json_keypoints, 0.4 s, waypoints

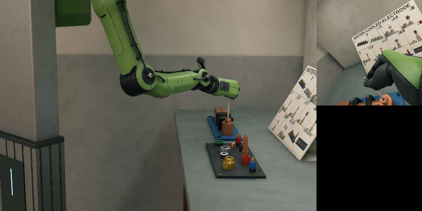R 600 -298 183, 77 47 -43, 51 -86 -2, 0, tips 15 39 125, 16 55 126, 7 45 63, -10 43 56. Base. Camera -1057 -1385 560, 74 64 -22, 66 -75 1
{"arm": {"points": [507.9, -354.0, 235.1, 595.0, -289.1, 183.2, 605.3, -306.3, 182.8], "thumb": [14.9, 39.1, 125.0], "index": [16.1, 54.7, 126.5], "middle": [6.5, 44.6, 62.9], "ring": [-10.1, 43.0, 55.6]}, "base": [0.0, 0.0, 0.000]}

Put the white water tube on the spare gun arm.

{"arm": {"points": [509.4, -354.3, 227.9, 596.4, -289.2, 176.0, 606.7, -306.4, 175.6], "thumb": [16.5, 50.9, 121.1], "index": [18.5, 42.5, 122.6]}}
